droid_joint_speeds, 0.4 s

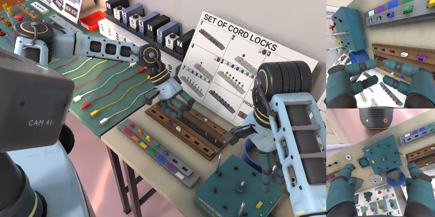R joints 89 1 -73 72 -96 106 161, 471 56 249, 0 0 -100, 0 100 0, 112, tips 19 -66 131, 19 66 131, -19 66 131, -19 -66 131. L joints 7 88 -27 102 -57 50 100, 452 342 99, 30 -58 -76, -18 75 -64, 9, tips 19 13 109, 19 -13 109, -19 -12 109, -19 12 109. Torso joints 680. Base. Camera 158 -196 791, 26 63 -73, 92 -40 -2

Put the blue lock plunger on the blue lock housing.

[0.00, 0.00, 0.00, 0.00, 0.00, 0.00, 0.00, 0.00, 0.000, 0.000, 0.000, 0.000, 0.000, 0.000, 0.000, 0.000, 0.000, 0.000, 0.000, 0.000, 0.33, -0.25, -0.08, -0.12, -0.44, 0.36, -0.41, 0.92, 0.000, 0.000, 0.000, 0.000, 0.000, 0.000, 0.000, 0.000, 0.000, 0.000, 0.000, 0.000, 0.000, 0.000, 0.000, 0.000]
